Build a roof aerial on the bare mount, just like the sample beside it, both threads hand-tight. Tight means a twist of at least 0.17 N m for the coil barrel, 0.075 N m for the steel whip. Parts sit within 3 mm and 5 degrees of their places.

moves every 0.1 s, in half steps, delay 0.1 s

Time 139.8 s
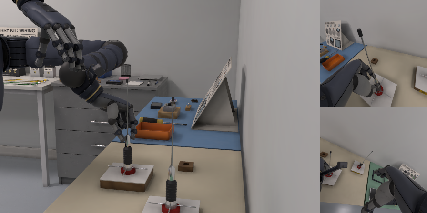C513 R444523459500600500589500455096t515488623i521606624m504606625r487607622l472604602e373499410 L478578499528590466423500436006t515469624i515438626m507457574r490460566l478461559e460529576

Lt500501500i501506500
Lt500497499i500504499
Lt501490497i502509496m500500499r500500498l501500499
Lt502483495i503514494m500500497r500500497l501500497
Lt502482494i503516493
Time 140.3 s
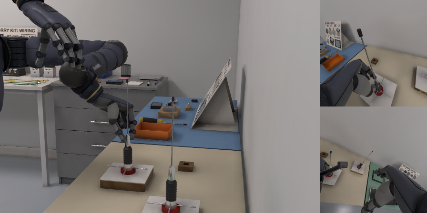C513 R444523460500600500589500455096t515488623i521606624m504606625r487607622l472604602e373499410 L478578499528590466423500436003t515467624i516442625m507456573r490460565l479461559e460529576

L501500502500518500500m500500497r500500497l501500497
L504500502500540500500i502516494m500500497r500500497l501500498
L505500503500568500500m500500497l500500498
L508500504500592500500m500500497r500500497l500500498e475488617
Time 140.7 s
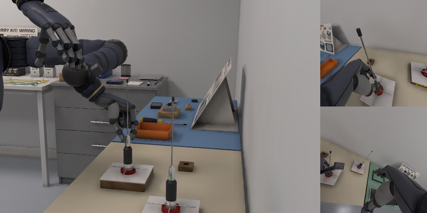C513 R444523459500600500589500455096t515488623i521606624m504606625r487607622l472604602e373499410 L478578499521590462412500453002t515466624i516442625m507456569r490460561l479461555e460529581

L510500502498602501500e468490618
Re498498501 L508502501500604503500m500500497r500499497l500499498e465488596
L507500499500590500500
Re497500500 L504500499497572500500e484486534
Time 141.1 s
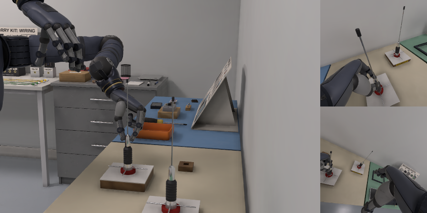C513 R444524460500600500589500455096t515488623i521606624m504606625r487607622l472604602e373498410 L478578499489590459403499525002t516466624i516442625m507456566r490460558l479460553e454526604

L503500497498562501500m500499498r500499499l500499498
L503500497498560501500
L505502496498558501500
L505500496500558500500m500500499r499499499e510530481
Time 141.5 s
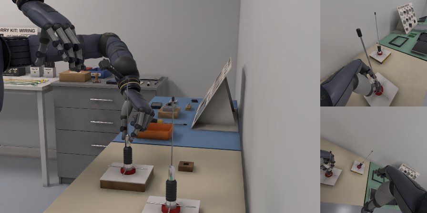C513 R444523460500600500589500455096t515488623i521606624m504606625r487607622l472604602e373498410 L479578498471590468425499566002t516466624i516442625m507455564r490459557l478459551e453524608

L503500495500560500500e513552471
L503502495500568500500
L502500493500578500500
L501500492500588500500
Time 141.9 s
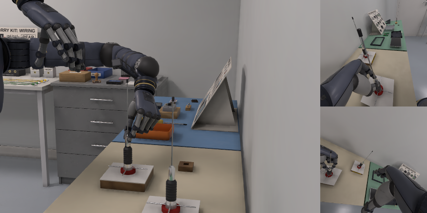C513 R444523460500600500589500455096t515488623i521606624m504606625r487607622l472604602e373499410 L479578498459590485464499593002t516466624i516442625m507455563r490458556l478459551e455533601

L500502490500598500500
L498502491500600500500
L496500493501586502500
L496500495501564502500
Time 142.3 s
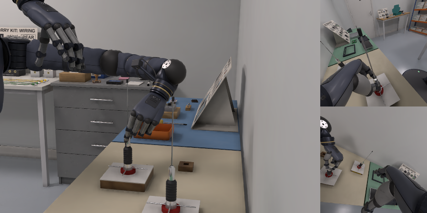C513 R444523460500600500589500455096t515488623i521606624m504606625r487607622l472604602e373499410 L479578497458590514532500595002t516466624i516442625m507455563r490458556l478459551e460537577

L496500498502534499500
L497500500502512499500
hold
hold
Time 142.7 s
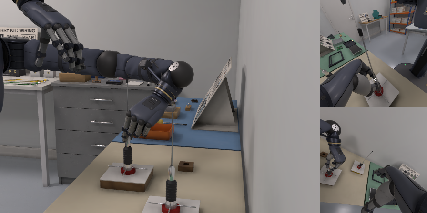C513 R444523460500600500589500455096t515488623i521606624m504606625r487607622l472604602e373499410 L479578497462590522552501586003t516466624i516443625m507455563r490458556l478459551e460537563

L501500502502490499500t500488496i502511496r500499500
L501500502502476499500t500497499i501503499r500499500e503496539
L501500504502452499500t500501500i500499500r500501500
L504500507502428499500t500502500i499498500r500501500
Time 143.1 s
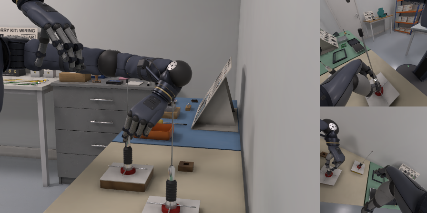C513 R444523459500600500589500455096t515488623i521606624m504606625r487607622l472604602e373498410 L479578497460590519541499591004t515468624i516442625m507455563r490457556l478459551e460536567

L503502510499408498500t500503500i499496500e487498638
L500500510499398498500i499497500
L496496508497406500500i500496500m500500501e472474614
L495496507497422500500i500497500m500501505r500502503l501502502e475468580
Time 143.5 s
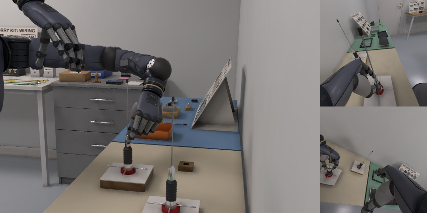C513 R444523460500600500589500455096t515488623i521606624m504606625r487607622l472604602e373498410 L479578498457590490474499597009t515471624i515438625m507455563r490458556l478459551e458535593

L497500505500430500500m500501504r500501506l501502505e481464555
L498500504500434500500m499501507l500501504
L497500503500438500500r500500503l500501503
L495500504500442500500m500500505r500500502l500500504e493470514
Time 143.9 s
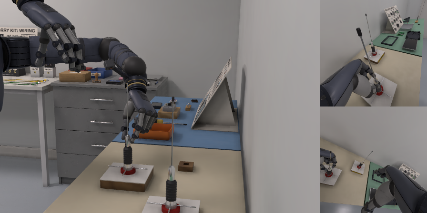C513 R444524459500600500589500455096t515488623i521606624m504606625r487607622l472604602e373498410 L479578498469590470430499571010t515471624i515435625m506457569r490459562l478461555e453528606

L495500504500442500500m500500502r500500502
L496498501500436500500m500500502r500500502
L496500501500428500500m500500502r500500502l501500502
L496500501500422500500r500500502
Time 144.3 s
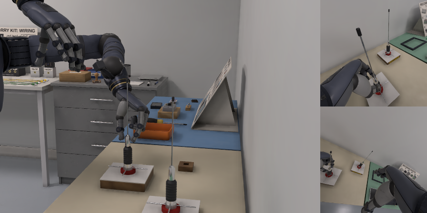C513 R444523460500600500589500455096t515488623i521606624m504606625r487607622l472604602e373498410 L478578499485590459406499533010t515471624i515435625m506457573r490460564l478461559e453525607

L494500499500410500500
L492500496502396499500e536502387
Re502504499 L492500496502398499500e531500371
L493500495502414499500e519506385
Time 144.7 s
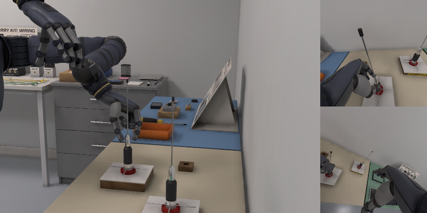C513 R444523460500600500589500455096t515488623i521606624m504606625r487607622l472604602e373498410 L478578499515590458406499466010t515471624i515435625m507457574r490460566l479461560e458526593

L495500497503442500500e508510418
L497500500503474500500
hold
hold
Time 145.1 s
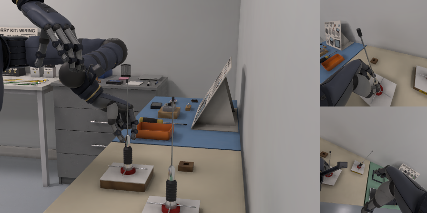C513 R444524459500600500589500455096t515488623i521606624m504606625r487607622l472604602e373499410 L478578499528590466423500436010t515471624i515435625m507457574r490460566l479461560e460527576

hold
Lt500496500i500505500
hold
Lt500496500i500505500
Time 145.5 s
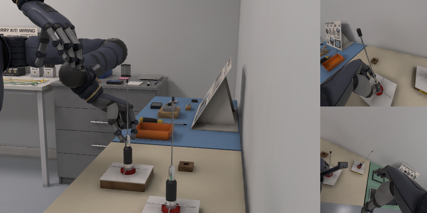C513 R444523460500600500589500455096t515488623i521606624m504606625r487607622l472604602e373499410 L478578499528590467423500436007t515469624i515438626m507457574r490460566l479461560e460527576

Lt500496500i501505500
Lt500501500
Lt500495498i501506498m500500499l500500499
Lt501488496i502512495m500500497r500500497l500500497
Lt501483494i502516493
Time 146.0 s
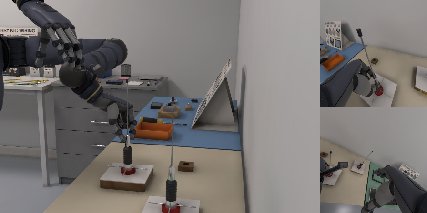C513 R444523460500600500589500455096t515488623i521606624m504606625r487607622l472604602e373499410 L478578499528590467423500436003t515467624i516441626m507457574r490460566l479461559e460527576

L500498500500512500500m500500497r500500497l501500497
L501498502500532500500t502484495m500500497r500500497l501499497
L505498503500560500500m500500497e490490576
L508500504498586501500m500500497r500500497l500500498
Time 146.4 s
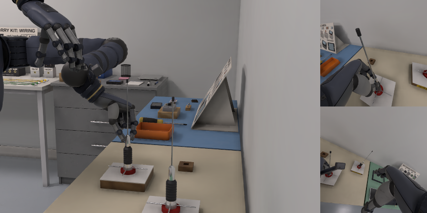C513 R444523459500600500589500455096t515488623i521606624m504606625r487607622l472604602e373499410 L478578499522590463414500450002t515466624i516442625m507457570r490460561l479460555e460527580

L508500504498600501500m500500497r500499497l500500498e469494622
L508500501500604500500e466494603
Re500502500 L507500499500594500500m500500497r500499498l500499498e471484571
L504500499498576501500
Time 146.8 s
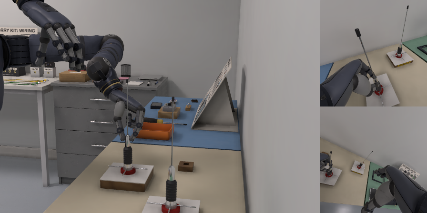C513 R444523460500600500589500455096t515488623i521606624m504606625r487607622l472604602e373498410 L478578499491591458402499520002t516466624i516442625m507456567r490459558l479460553e455525602

L503500497498564501500m500500497r500499498l500499498
L503500497498558501500
L503500497498556501500
L505500496500556500500t501485495i503516494m500499499r499499499l500499500
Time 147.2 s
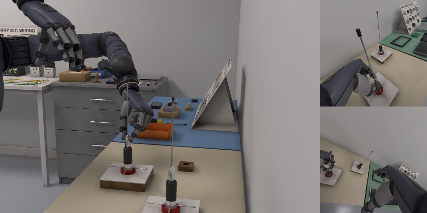C513 R444523460500600500589500455096t515488623i521606624m504606625r487607622l472604602e373499410 L479578498472590467422499563002t516466624i516442625m507456563r490458556l478459551e453523608

L503500495499558498500e513540479
L503500495500562500500e515560464
L503500495500574500500e518570443
L502500493498590501500
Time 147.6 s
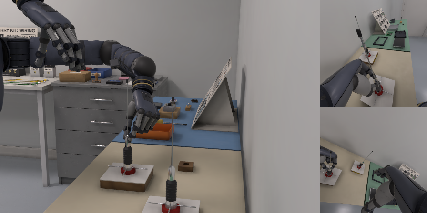C513 R444523460500600500589500455096t515488623i521606624m504606625r487607622l472604602e373499410 L479578498460590482457499590002t516466624i516442625m507455563r489457556l478458551e455531603

L501500492498600501500
L498500491500604500500
L496500493500590500500
L496500493500570500500e501484388
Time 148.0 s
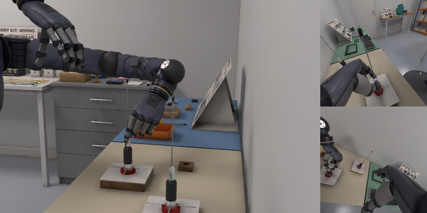C513 R444523460500600500589500455096t515488623i521606624m504606625r487607622l472604602e373499410 L479578497457590512528500596002t516466624i516442625m507455563r489457556l478458551e460538579

L497500497502542499500
L497498500502518499500
hold
hold
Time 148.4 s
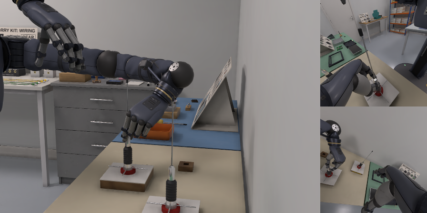C513 R444523460500600500589500455096t515488623i521606624m504606625r487607622l472604602e373499410 L478578497461589522552501586003t515466624i516442625m507455563r489457556l478458551e459536563

L501500502500490497500t501490497i501509497
L501500502500476497500t500498500i500502500
L501500504502452499500t500501500i500499500
L502502506500428500500t500502500i500498500
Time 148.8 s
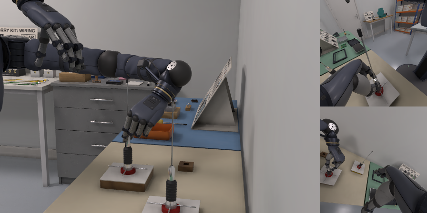C513 R444523460500600500589500455096t515488623i521606624m504606625r487607622l472604602e373499410 L479578497460590518541500591004t515468624i516442625m507455563r489457556l478458551e460537567

L503502510500408500500t501503500i500496500e487498635
L500500510500396500500e476482640
L496496508499406498500t500501500i500497500m500500501r500500501e472474614
L495498507499422498500i499498500m500500502r501503503l500500503e475470580
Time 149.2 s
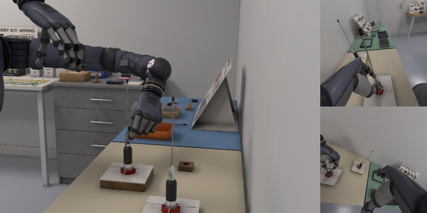C513 R444523460500600500589500455096t515488623i521606624m504606625r487607622l472604602e373499410 L479578498457590490474499597009t516471624i516438625m507455563r489457556l478458551e458536593

L498500504500432500500t499500500i499498500m500501507r500502506l501502505e481468555
L498502504500434500500m500501505r500501504l501502506
L495500504500436500500t500501500m500502505r500500503e487468529
L495498504498440501500m499501504r500500502
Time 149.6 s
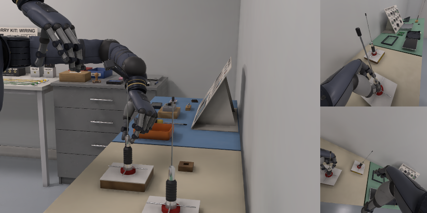C513 R444524459500600500589500455096t515488623i521606624m504606625r487607622l472604602e373499410 L479578498469590470430499571010t515471624i515436625m507457568r490459561l478460557e453530606

L495498504500440500500r500500502l500500502
L494500502500434500500r500500502e505496488
L496500501500426500500m500499502r500500502
L497500500500418500500r500500502l501501501
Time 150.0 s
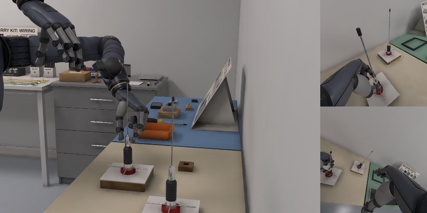C513 R444523460500600500589500455096t515488623i521606624m504606625r487607622l472604602e373499410 L478578499485590459405499532010t515472624i515435625m506458572r490460564l478460559e453527608

L493500498502406499500m500499502r500500502e532504416
L492500496502392499500
L492498496502400499500e529504372
L493500495503420500500e517506395
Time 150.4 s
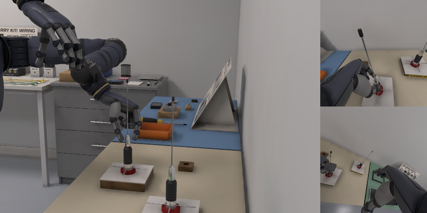C513 R444523460500600500589500455096t515488623i521606624m504606625r487607622l472604602e373499410 L478578499516590459408499462011t515471624i515435625m506457574r490460566l479461560e458528591

L496500498503450500500
L497502503503478500500
hold
hold
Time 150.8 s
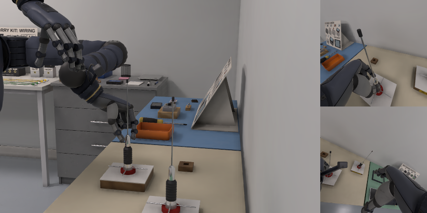C513 R444523460500600500589500455096t515488623i521606624m504606625r487607622l472604602e373499410 L478578499528590466423500436011t515471624i515435625m506457574r490460566l479461560e460529576

Lt500498500i500502500
Lt500495500i501505500
hold
L500500500t499495500i500506500
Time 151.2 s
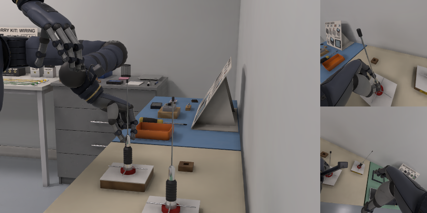C513 R444523460500600500589500455096t515488623i521606624m504606625r487607622l472604602e373499410 L478578499528590467423500436006t515469624i516438626m506457574r490460566l479461560e460529576

Lt499500500i500505500
Lt500498499i500502499
Lt501491497i501508497m500500499r500500499l500500499
Lt501485495i502513495m500500497r500500497l500500497
Lt502482494i503516494l501500497
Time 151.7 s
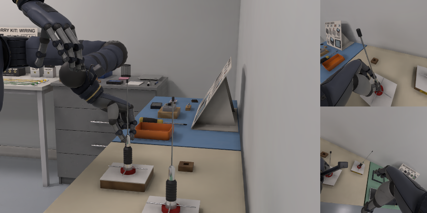C513 R444523460500600500589500455096t515488623i521606624m504606625r487607622l472604602e373499410 L478578499528590467423500436003t515467624i516442625m506456574r490460565l479461559e460529576

L500500500500516500500m500500497r500500497
L503500503500538500500m500500497r500500497l501499497
L505500503498566501500i502516494m500500497
L510500502498590501500m500500497r500500497l500500498e478490614
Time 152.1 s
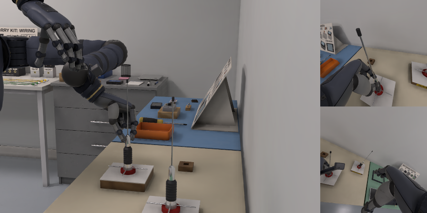C513 R444523460500600500589500455096t515488623i521606624m504606625r487607622l472604602e373499410 L478578499521590462412500452002t515466624i517442625m506456570r490460561l479460555e460529581

L508500501498602501500m500500497r500499497l500500498e471488618
L507502499500604500500
Re498500501 L507502499500592500500m500500497r500499498l500499498e474482566
L506500498497574500500
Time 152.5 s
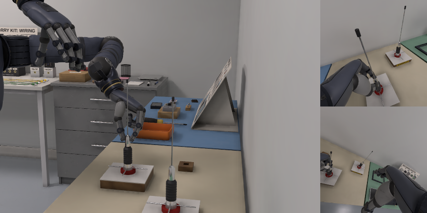C513 R444523460500600500589500455096t515488623i521606624m504606625r487607622l472604602e373498410 L478578499490590459403499523002t515466624i516442625m506456566r490459558l479460553e455527603

L503500497498562501500m500500497r500499498l500499498
L503500497498560501500
L505502496498558501500
L505500496500558500500m500499499r499499499l500499500e510528481
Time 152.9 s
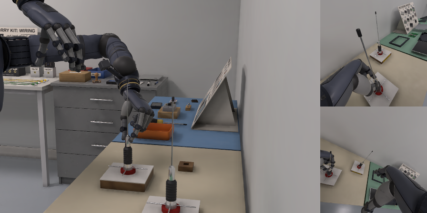C513 R444523460500600500589500455096t515488623i521606624m504606625r487607622l472604602e373498410 L479578498471590467424499565002t515466624i516442625m506456563r490458556l478459551e453525608

L503500495499560498500e511546475
L503502495500566500500e515552459
L502500493500578500500
L501500492498588501500
